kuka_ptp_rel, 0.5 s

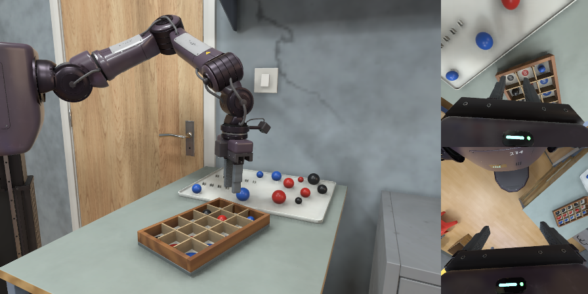R joints 158 11 -119 83 80 115 -42, 306 17 470, 0 0 -100, 0 100 0, 110. L joints -7 119 -19 93 -62 29 4, 371 567 84, 0 -4 -100, 100 -5 0, 37. Torso joints 735. Base. Camera 1013 221 336, -88 43 -21, 44 90 1

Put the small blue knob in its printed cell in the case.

R: PTP_REL {A1 -0.02, A2 0.05, A3 -0.03, A4 0.02, A5 0.02, A6 0.02, A7 -0.01}
L: PTP_REL {A1 4.36, A2 5.51, A3 -20.58, A4 -5.74, A5 9.84, A6 10.06, A7 -41.89}
